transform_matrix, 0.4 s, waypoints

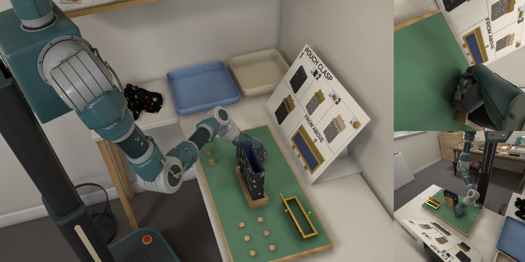R 497 -205 27, -19 -43 -88, 91 -41 0, 11, tips 17 28 106, 18 65 107, 6 43 74, -10 40 66, -21 39 59. Base. Camera -58 -823 1066, 34 61 -72, 82 -57 -9
matrix: 0.363 0.913 -0.186 0.497 0.807 -0.408 -0.427 -0.205 -0.466 0.005 -0.885 0.027; gripper: 0.011; thumb: 0.017 0.028 0.106; index: 0.018 0.065 0.107; middle: 0.006 0.043 0.074; ring: -0.010 0.040 0.066; little: -0.021 0.039 0.059
base: 0.000 0.000 0.000

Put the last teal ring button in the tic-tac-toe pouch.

matrix: 0.361 0.913 -0.191 0.496 0.806 -0.409 -0.427 -0.206 -0.468 0.000 -0.884 0.025; gripper: 0.007; thumb: 0.017 0.029 0.106; index: 0.018 0.061 0.107; little: -0.022 0.039 0.059
